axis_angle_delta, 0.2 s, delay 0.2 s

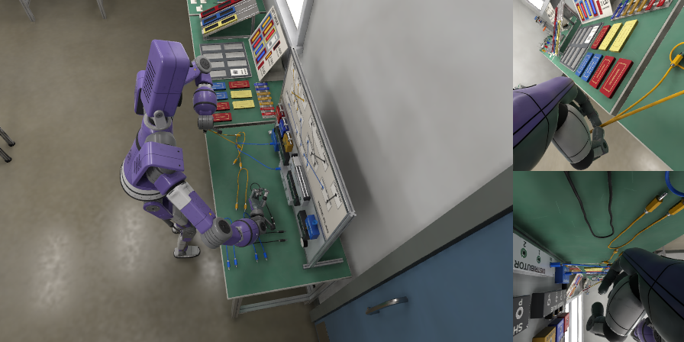R 456 -150 146, 52 76 39, -32 60 -73, 6, tips 18 32 106, 18 62 107, 6 44 74, -10 41 66. L 215 258 122, -24 9 -97, -35 -94 0, 0, tips 18 -38 106, 19 -52 108, 7 -45 63, -10 -43 56. Base. Camera 153 -886 1576, 17 50 -85, 98 -19 8

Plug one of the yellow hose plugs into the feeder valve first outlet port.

right position: 0.0 0.0 0.0; gripper: 0.7; thumb: 0.0 -0.1 0.0; index: 0.1 0.1 0.0; middle: 0.0 0.0 0.1; ring: 0.0 0.0 0.0
left position: -0.3 0.2 3.2; rotation: 0.35 0.94 0.00 5.2; gripper: 0.0; thumb: 0.0 -0.6 -0.3; index: 0.1 0.5 -0.3; middle: 0.0 0.0 0.0; ring: 0.0 0.0 0.0
base: 0.0 0.0 0.0
